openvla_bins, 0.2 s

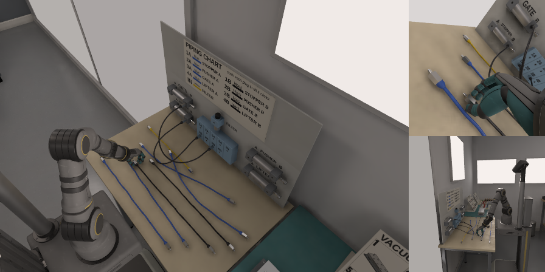R -314 122 1276, -6 68 73, 74 -46 48, 20, tips 13 23 104, 18 55 105, 3 56 105. Base. Camera 1058, 1 -66 -75

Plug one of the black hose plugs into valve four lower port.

128 128 128 128 128 128 63 128 128 128 128 128 128 128 128 128 128 128 128
